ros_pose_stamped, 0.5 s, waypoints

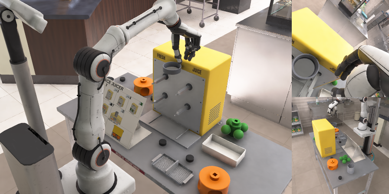R 647 22 506, -3 -12 -99, 100 -8 -2, 32, tips 21 40 177, 33 93 178, 9 93 178, -14 57 94, -30 56 85. Base. Camera -384 -728 1135, 59 58 -56, 69 -72 -1
pose: {position: {x: 0.6472, y: 0.0224, z: 0.5057}, orientation: {x: 0.733, y: 0.677, z: -0.053, w: 0.036}}
gripper: {position: 0.0318}
thumb: {thumb_x: 0.0214, thumb_y: 0.0400, thumb_z: 0.1769}
index: {index_x: 0.0334, index_y: 0.0933, index_z: 0.1780}
middle: {middle_x: 0.0089, middle_y: 0.0928, middle_z: 0.1776}
ring: {ring_x: -0.0143, ring_y: 0.0571, ring_z: 0.0942}
little: {little_x: -0.0304, little_y: 0.0556, little_z: 0.0846}
base: {forward: 0.0000, left: 0.0000, turn_left: 0.000}

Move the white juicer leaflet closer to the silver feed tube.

pose: {position: {x: 0.5728, y: 0.1964, z: 0.4461}, orientation: {x: 0.695, y: 0.716, z: -0.070, w: 0.007}}
thumb: {thumb_x: 0.0215, thumb_y: 0.0397, thumb_z: 0.1769}
index: {index_x: 0.0335, index_y: 0.0930, index_z: 0.1781}
ring: {ring_x: -0.0143, ring_y: 0.0572, ring_z: 0.0944}
little: {little_x: -0.0300, little_y: 0.0556, little_z: 0.0849}
base: {forward: -0.0001, left: -0.0001, turn_left: 0.000}
